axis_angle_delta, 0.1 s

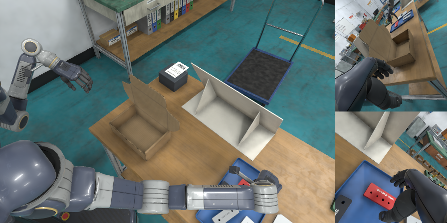R 564 -539 915, 1 1 -100, 100 -1 1, 75, tips 15 2 124, 21 94 125, 4 91 125, -12 94 121, -28 94 107. L 359 254 1016, 14 -12 -98, -43 89 -17, 60, tips 15 -9 125, 21 -84 125, 4 -84 126, -12 -85 122, -27 -87 109. Base. Camera 150 -492 1708, 44 43 -79, 69 -72 0

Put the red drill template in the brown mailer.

right position: 0.6 -0.6 -1.3; rotation: -0.69 -0.37 -0.62 1.0; gripper: 6.7; thumb: 0.0 0.5 0.0; index: 0.0 -0.5 0.0; middle: 0.0 -0.4 0.0; ring: 0.0 -0.5 0.0; little: 0.0 -0.4 0.1
left position: 0.0 0.0 0.0; gripper: 6.0; thumb: 0.0 0.0 0.0; index: 0.0 0.0 0.0; middle: 0.0 0.0 0.0; ring: 0.0 0.0 0.0; little: 0.0 0.0 0.0
base: 0.0 0.0 0.0
